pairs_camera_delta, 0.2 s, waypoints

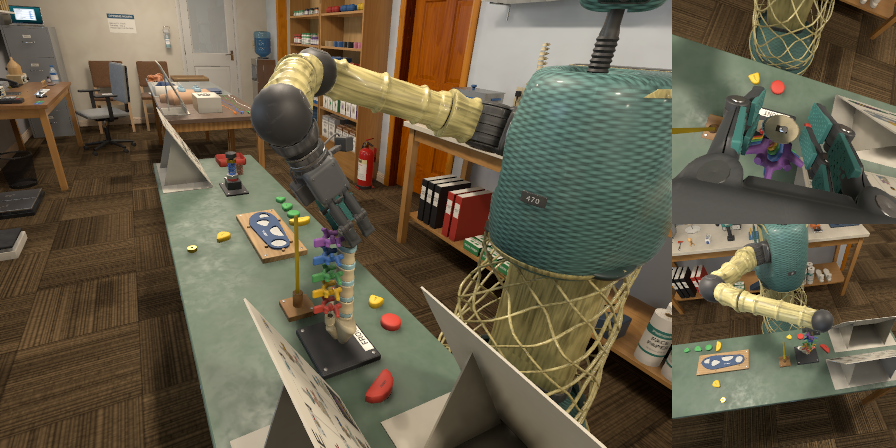R 25 1 682, 44 68 59, 45 40 -80, 52. Base. Camera 1316, 3 -90 -44

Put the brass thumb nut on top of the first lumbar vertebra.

position x=-53 y=-50 z=-19 rotation rx=+2.0 ry=+3.4 rz=+3.7 grip=-9 | base forward=+0 left=+0 turn_left=+0.0
